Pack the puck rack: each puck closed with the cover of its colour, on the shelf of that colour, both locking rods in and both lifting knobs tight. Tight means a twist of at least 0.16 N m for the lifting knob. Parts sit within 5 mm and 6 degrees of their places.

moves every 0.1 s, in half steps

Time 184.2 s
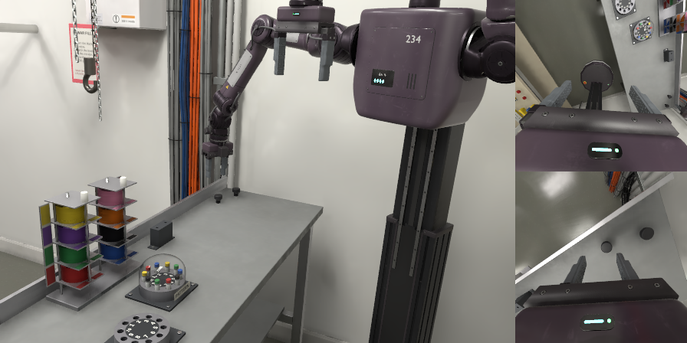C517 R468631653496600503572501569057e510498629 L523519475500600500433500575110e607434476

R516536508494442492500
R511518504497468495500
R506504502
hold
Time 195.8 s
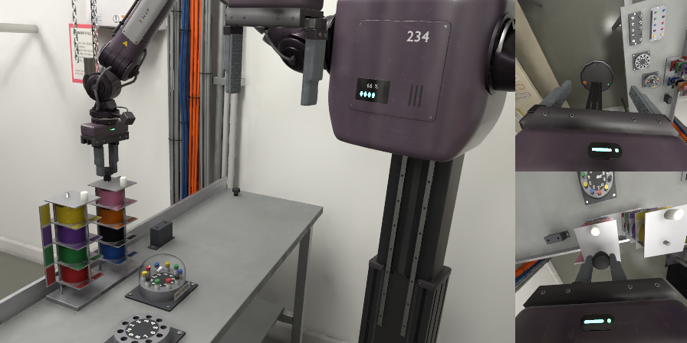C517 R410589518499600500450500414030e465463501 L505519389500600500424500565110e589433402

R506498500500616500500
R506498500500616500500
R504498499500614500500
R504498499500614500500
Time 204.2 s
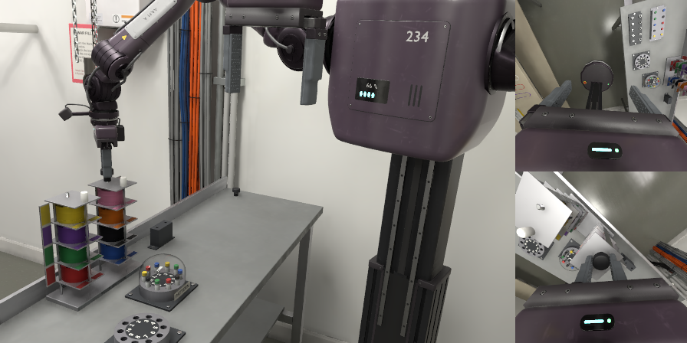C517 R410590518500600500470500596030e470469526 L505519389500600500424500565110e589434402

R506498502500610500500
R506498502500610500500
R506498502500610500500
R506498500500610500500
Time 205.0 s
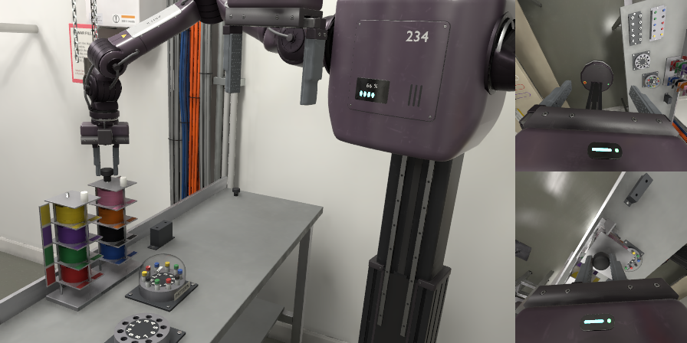C517 R410590519500600500598500518030e473480538 L505519389500600500424500565110e589434402

R506498500500608500500
R506498500498610499500
R504498499498610499500
R504498499500610500500
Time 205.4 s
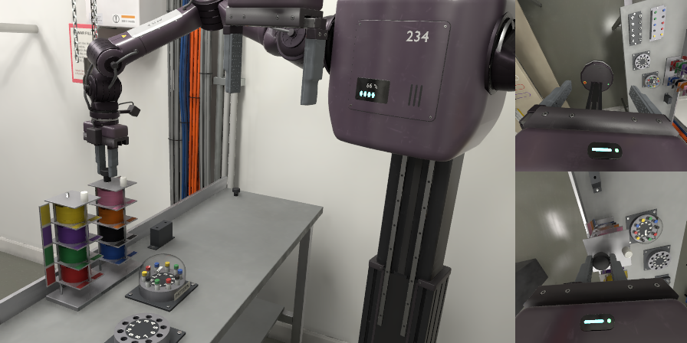C517 R411590518500600500579500439030e474484541 L505519389500600500424500565110e589434402

R504498499500610500500
R504498499498610499500
R504498501500610500500
R504498501500610500500
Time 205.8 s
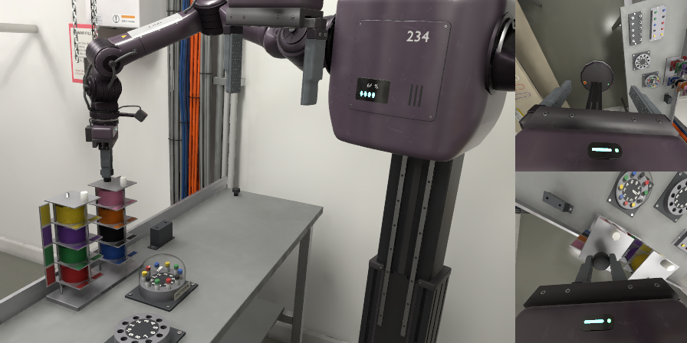C517 R411590518500600500508500400030e474488542 L505519389500600500424500565110e589434402

R504498501500610500500
R504498501500602500500
R504498501499562502500
R504498501499522502500
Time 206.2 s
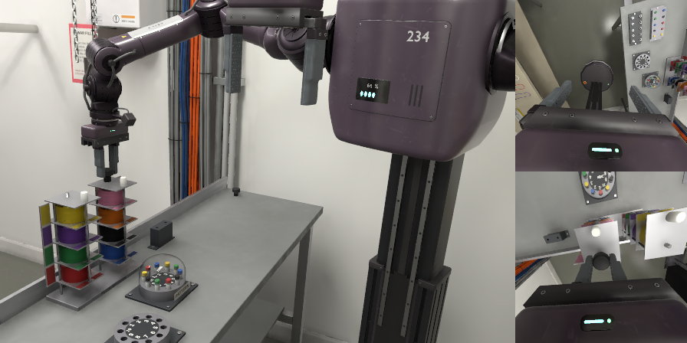C517 R411590518500600500451500413030e475489543 L505519389500600500424500565110e589434402

hold
hold
R504498501500500500510
hold
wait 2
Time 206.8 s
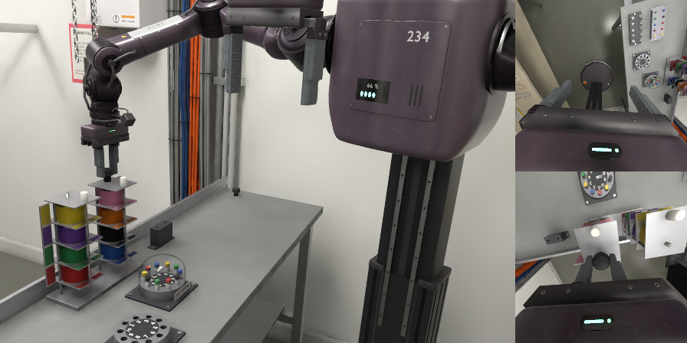C517 R411590518500600500450500413037e475489543 L505519389500600500424500565110e589434402

hold
hold
R504498499500492500500
R504498499500454500500
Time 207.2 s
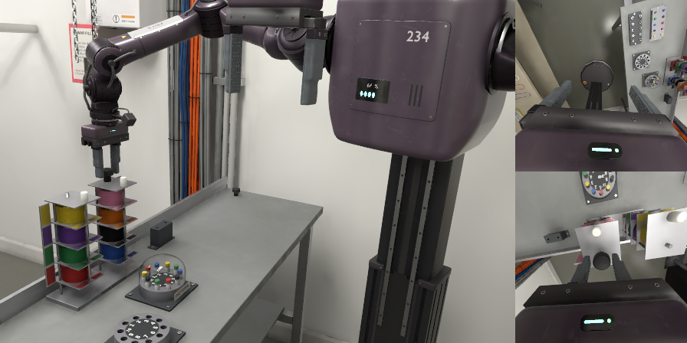C517 R411590519500600500452500412040e475489543 L505519390500600500424500565110e589434402

R504498499500412500500
R504498501500392500500
R503498499500388500500
R504498499500390500500
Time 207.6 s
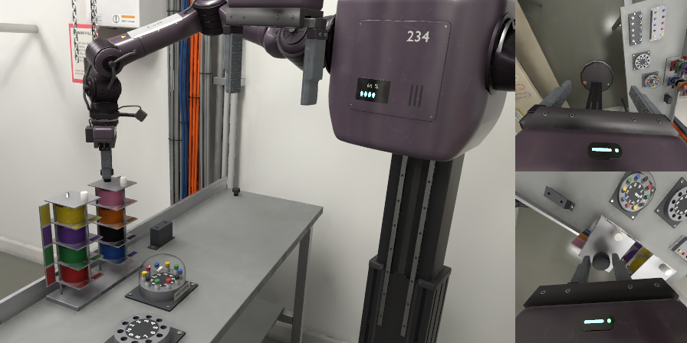C517 R410590518500600500535500406040e474488542 L505519389500600500424500565110e589434402

R504498499498390499500
R504498501498390499500
R504496501499390502500e494484487
R504496501499390502500
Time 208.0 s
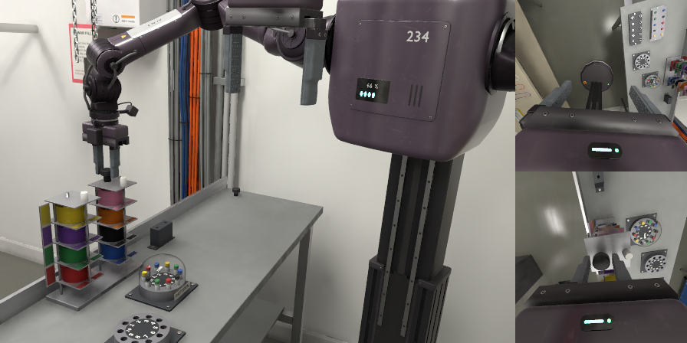C517 R411590518500600500593500464040e474484540 L505519389500600500424500565110e589434402

R504498499500390500500
R504498499499390502500
R504498501499390502500
R504496501500390500500
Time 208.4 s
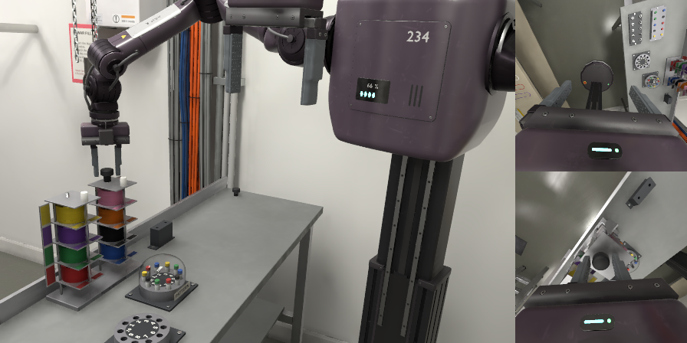C517 R410590518500600500589500545040e473480537 L505519389500600500424500565110e589434402

R504498499500390500500
R504498501499390502500
R504496501499390502500
R504496501500390500500
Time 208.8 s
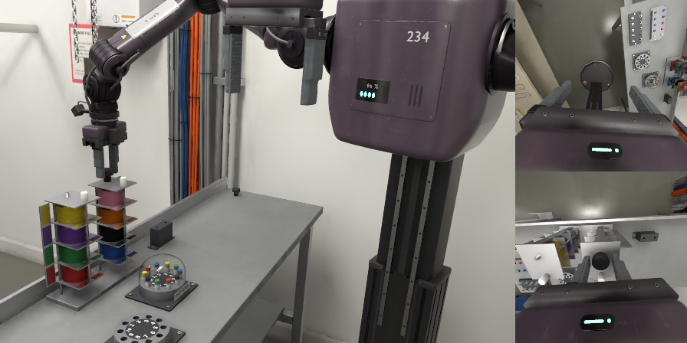C517 R410590519500600500525500597040e472475533 L505519389500600500424500565110e589434402

R504498499500390500500
R504498499499390502500e489474463
R504496501499390502500
R504496501500390500500
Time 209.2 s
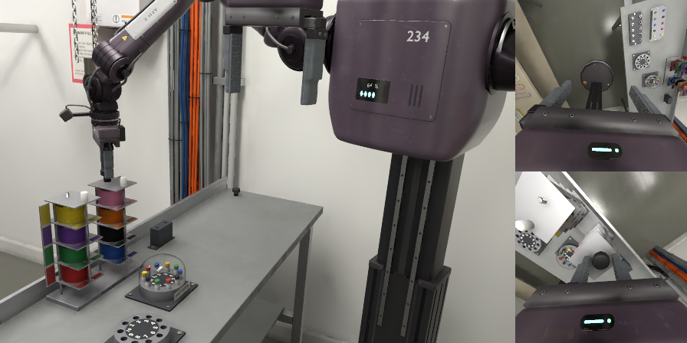C517 R411590518500600500444500583040e470469525 L505519389500600500424500565110e589434402

R504498499500390500500
R504498501500390500500
R504498501500390500500
R504498501500390500500
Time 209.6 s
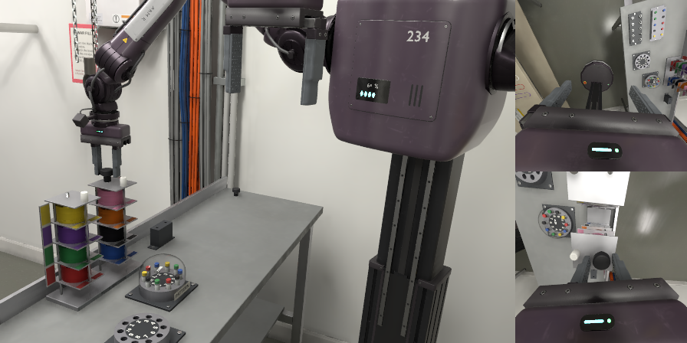C517 R411590518500600501403500523040e468465516 L505519389500600500424500565110e589434402

R504496501498392499500
R504496501498392499500
R502498501499390502500
R504498499499390502500
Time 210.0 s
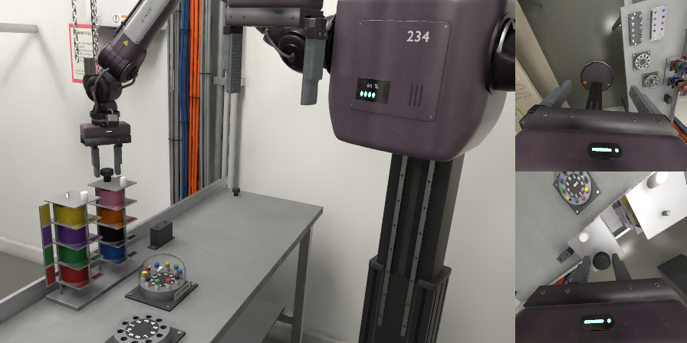C517 R411590519499600500424500435040e466463507 L505519389500600500424500565110e589434402

R504498499500398500484
R504498501500436500500
hold
R502496501500498500500
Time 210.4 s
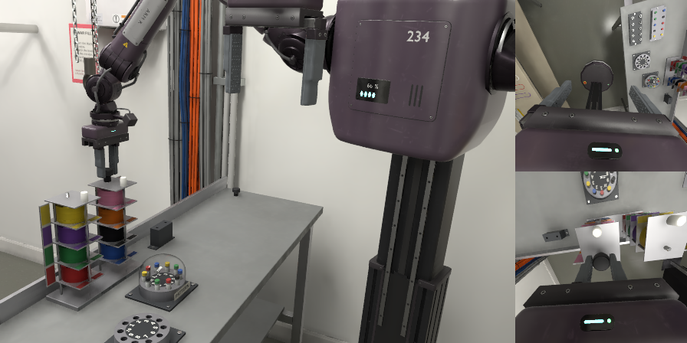C517 R411590518500600500455500411031e465463501 L505519389500600500424500565110e589434402

hold
hold
R504496501500508500492
R504496501500548500500
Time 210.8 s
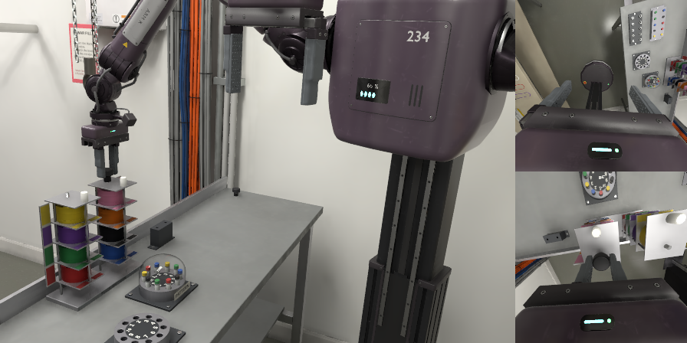C517 R411590518500600500448500414030e465463501 L505519389500600500424500565110e589434402

R503496503500588500500
R503496503500606500500
R503496503500610500500
R503496503502610501500
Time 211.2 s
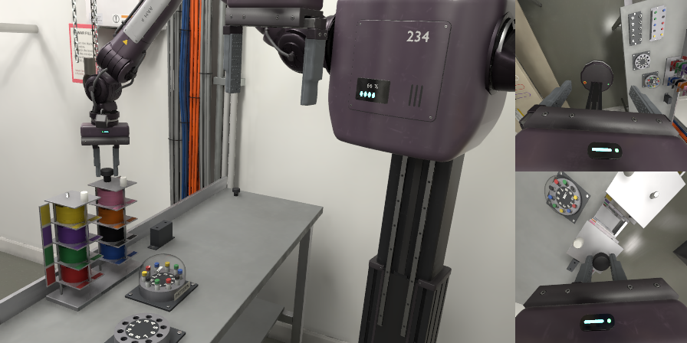C517 R410590518500600500405500468030e467463510 L505519389500600500424500565110e589434402

R503496503502610501500
R505496504500610500500
R505496504500610500500
R505496504500610500500
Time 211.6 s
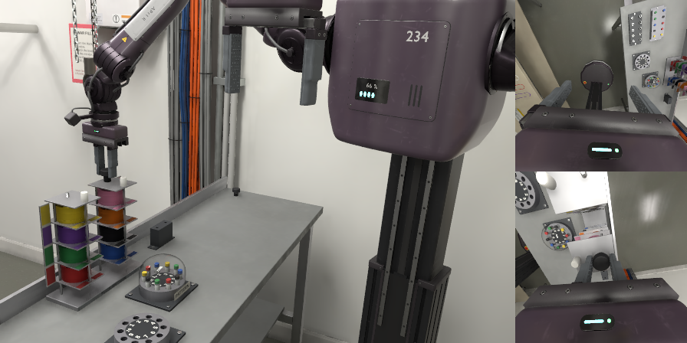C517 R410590518500600500413500549030e469466520 L505519389501600500424500565110e589433402

R506496502500610500500
R508496502500610500500
R508496502500610500500
R508496502501610498500
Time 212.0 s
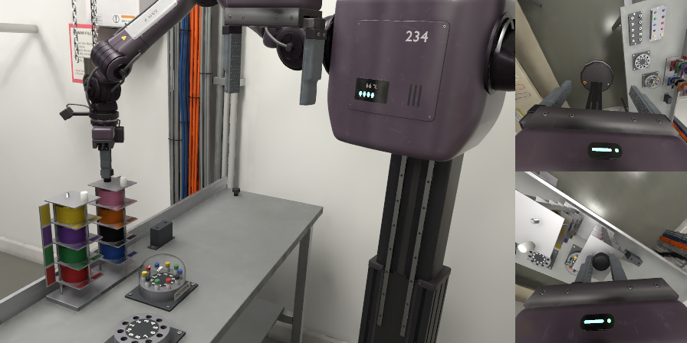C517 R410590518500600500489500599030e471471529 L505519389500600500424500565110e589433402

R508496502500610500500
R508498501500610500500
R508498501500610500500
R508498501500610500500
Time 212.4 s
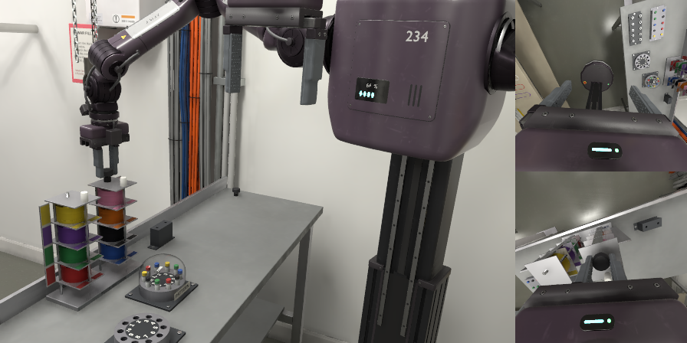C517 R410590519500600500567500574030e472477535 L505519390500600500424500565110e589433402

R506498500498610499500
R506498500498610499500
R506498500500610500500
R506498500500610500500
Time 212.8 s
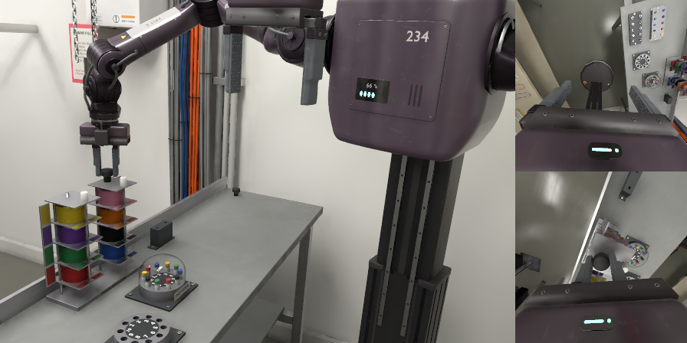C517 R410590519500600500599500510030e473482539 L505519389500600500424500565110e589433402

R504498499500608500500
R504498499500608500500
R504498499500610500500
R504498499500610500500
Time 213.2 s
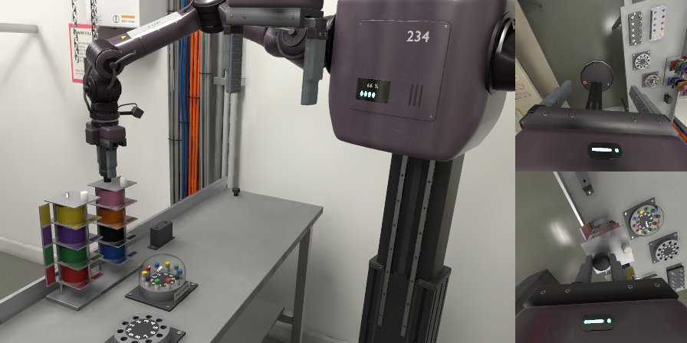C517 R411590519500600500574500433030e474486541 L505519389500600500424500565110e589434402

R504498499499610502500
R503498499499610502500
R502498501500610500500
R502498501500610500500
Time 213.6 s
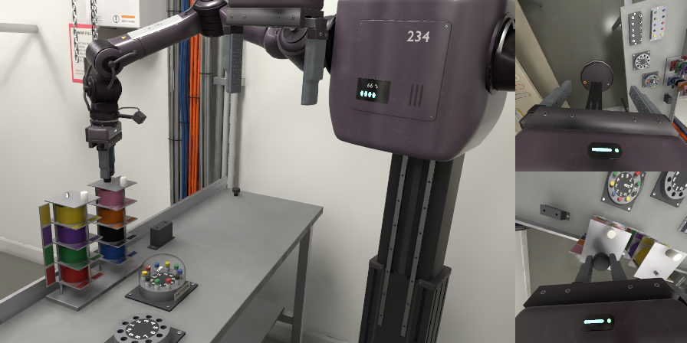C517 R411590518500600500489500401030e474489542 L505519389500600500424500565110e589434402

R502498501499602502500
R502498501499564502500
hold
R504498501500504500500
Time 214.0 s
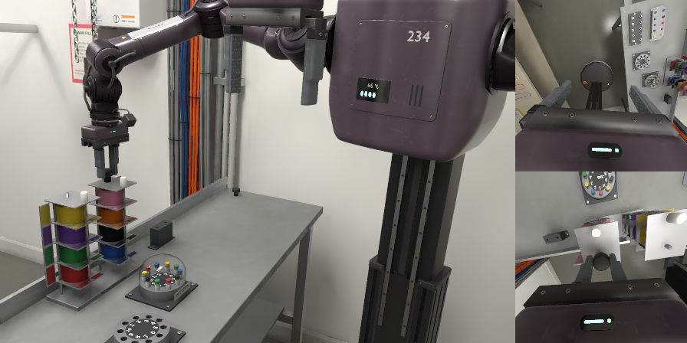C517 R411590518500600500452500412030e475490543 L505519389500600500424500565110e589434402

hold
hold
R504498501500500500510
hold
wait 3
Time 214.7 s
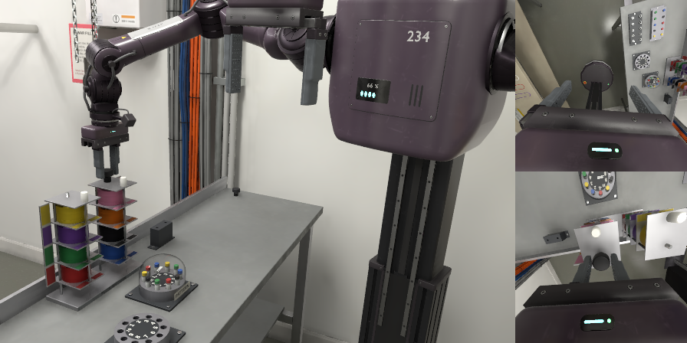C517 R411590518500600500452500412040e474490543 L505519389500600500424500565110e589434402

hold
R504496501500492500500
R504496499499452502500
R504498499499412502500
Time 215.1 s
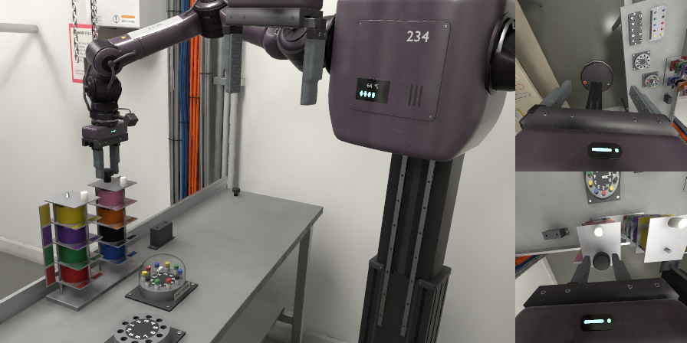C517 R411590518500600500466500406040e475489543 L505519389500600500424500565110e589434402

R504498499500394500500
R504498501500392500500
R502498501500392500500
R504498499500390500500
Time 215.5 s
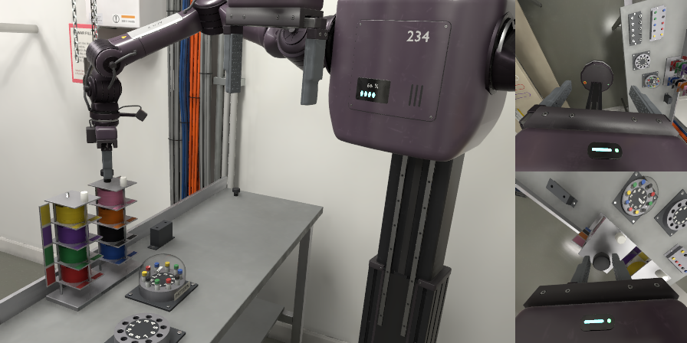C517 R410590518500600500545500411040e474487542 L505519389500600500424500565110e589434402

R504498499500390500500
R504496499499390502500
R504498501499392502500
R504498501500392500500e492484485
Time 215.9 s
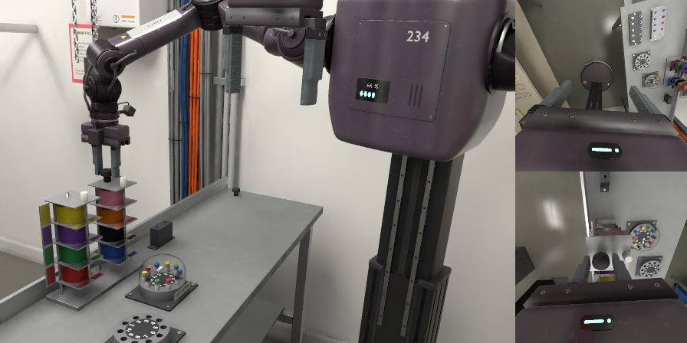C517 R410590518500600499597500474040e474484540 L505519389500600500424500565110e589434402

R504498501500392500500
R504496501499390502500
R504498499499390502500
R504498501500392500500
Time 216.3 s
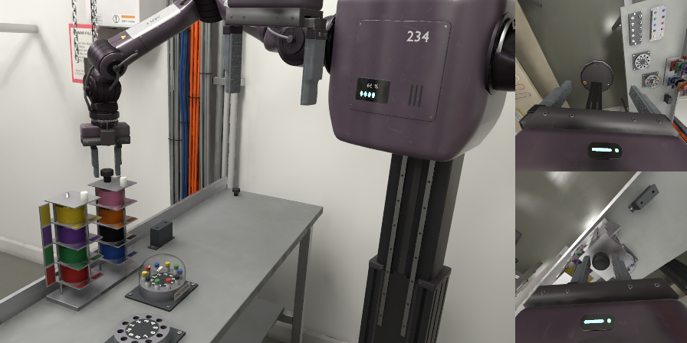C517 R410590518500600500584500554040e472479537 L505519389500600500424500565110e589434402

R504498499500392500500
R504496501499392502500
R504496499499390502500
R504496501500390500500
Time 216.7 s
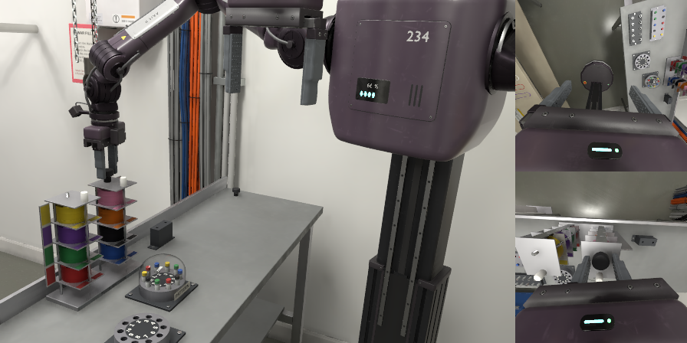C517 R410590519500600500527500596040e471474532 L505519389500600500424500565110e589434402

R504498501500392500500
R504498501500392500500
R504498501499390502500
R504498499499392502500
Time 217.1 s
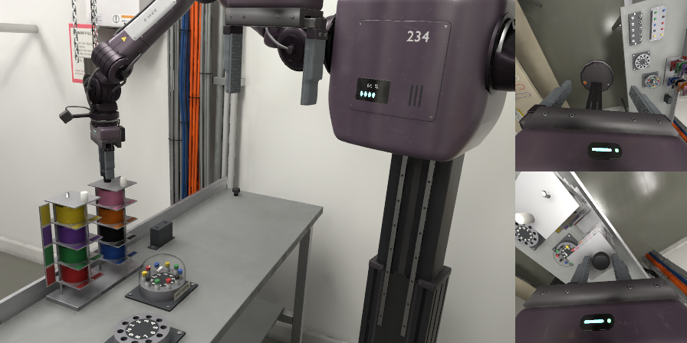C517 R410590518500600501446500584040e470469524 L505519389500600500424500565110e589434402

R504496499500392500500
R504496501500392500500
R504498501500392500500
R504498501500392500500
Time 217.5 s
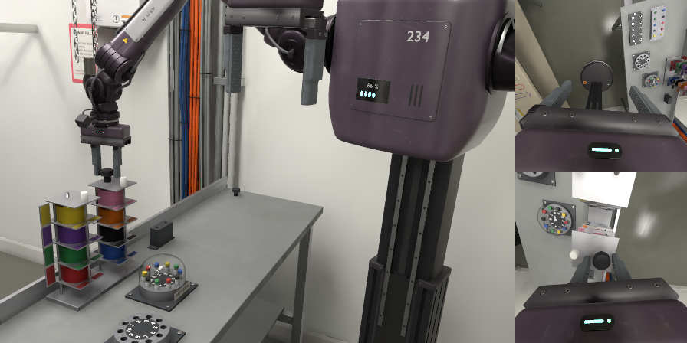C517 R411590518500600501400500506040e468465516 L505519389500600500424500565110e589434402

R504498501500392500500
R504498501498390499500
R503496499498390499500
R504496501500398500484
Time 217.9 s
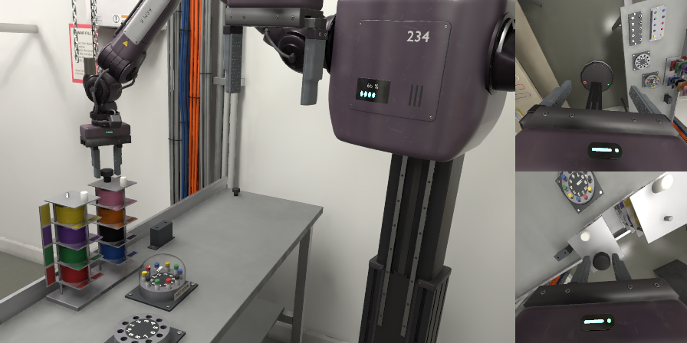C517 R411591518500600500422500438040e466463506 L505519389500600500424500565110e589434402

R504498499500438500500
hold
hold
hold
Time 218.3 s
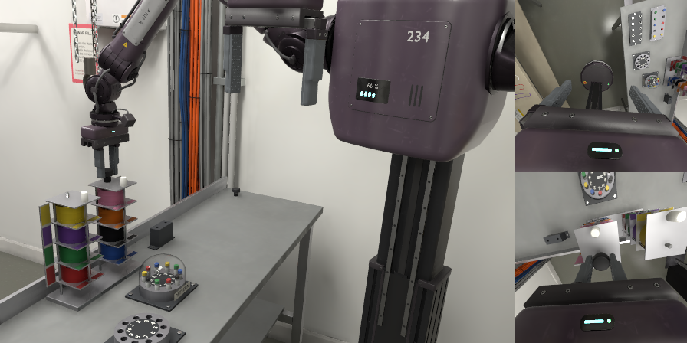C517 R411590518500600500451500413031e465464503 L505519389500600500424500565110e589434402

hold
R504498501499508502500
R504498501499546502492
R504498501500588500500
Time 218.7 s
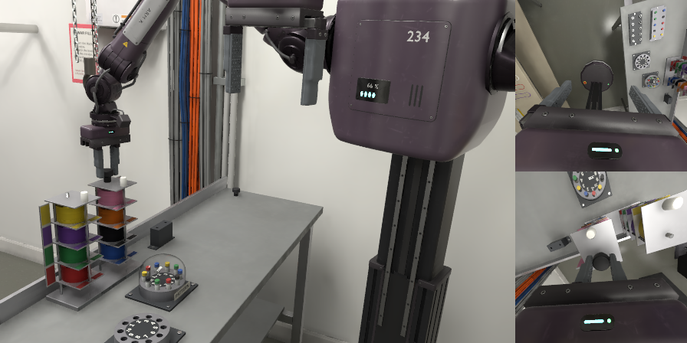C517 R411590518500600500438500421030e465463505 L505519389500600500424500565110e589434402

R503498503500606500500
R503498503500610500500
R503498503500610500500
R503498503500610500500
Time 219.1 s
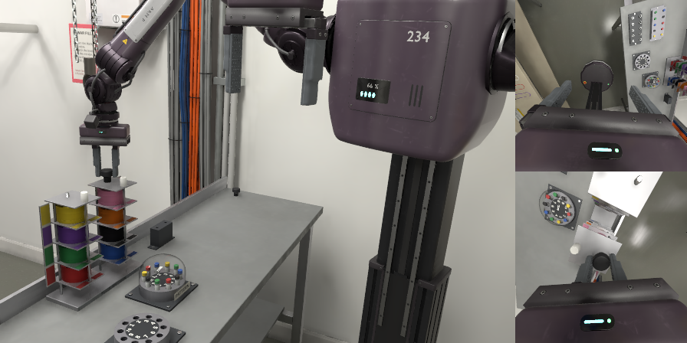C517 R410591518500600500400500503030e467464514 L505519389500600500424500565110e589434402

R505498504500610500500
R505498504500610500500
R506498502500610500500
R506498502500610500500
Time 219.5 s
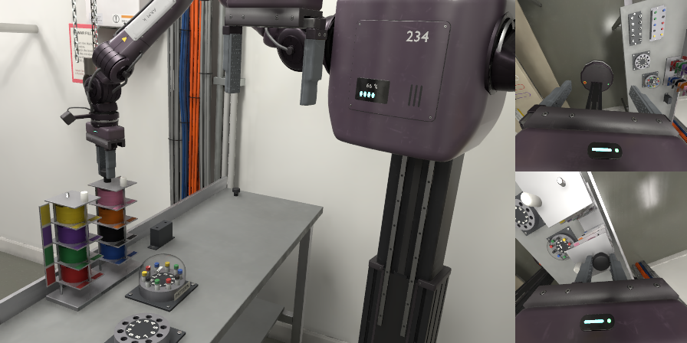C517 R410591518500600500436500576030e469468524 L505519389500600500424500565110e589434402

R508498502500610500500
R508498502500610500500e502526526
R508498502501610498500
R508498502501610498500
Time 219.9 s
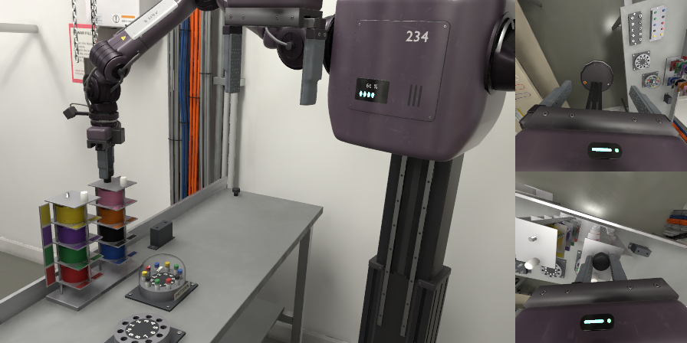C517 R410591518500600500514500599030e471473531 L505519389500600500424500565110e589433402

R508498501500610500500
R508498501500610500500
R506498500500610500500
R506498500500610500500
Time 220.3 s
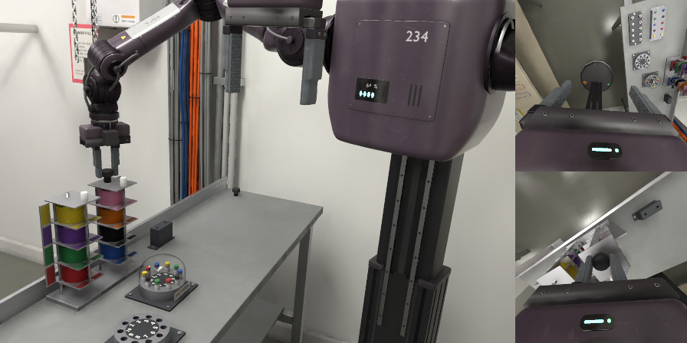C517 R410591519500600500583500555030e472479537 L505519390500600500424500565110e589433402

R506498500500610500500
R506498500498610499500
R506498500498610499500
R504498499500610500500
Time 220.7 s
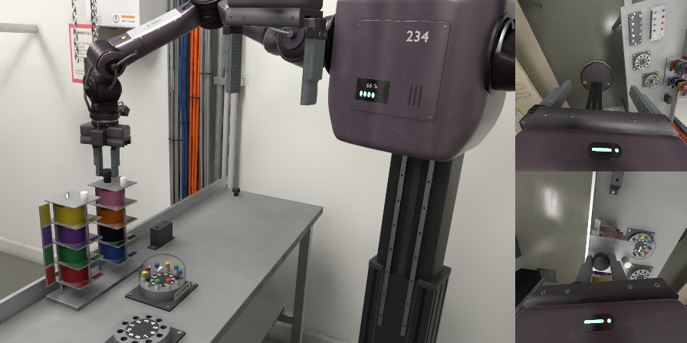C517 R410591519500600500597500474030e474484540 L505519389500600500424500565110e589434402

R504498499500610500500
R504498499500608500500
R504498499500608500500
R504498499500610500500
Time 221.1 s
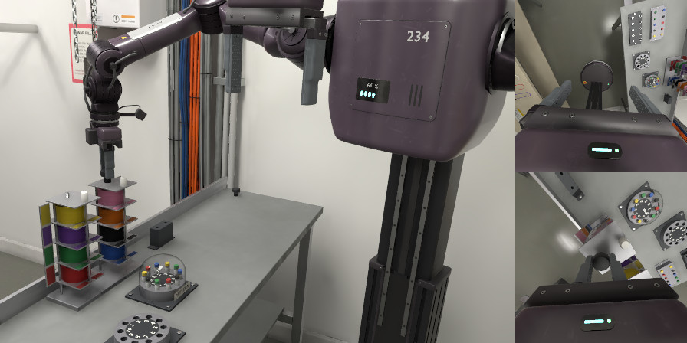C517 R411591518500600500546500411030e474487542 L505519389500600500424500565110e589434402

R504498499500612500500
R502498501500610500500
R502498501500610500500
R504498501499604502500
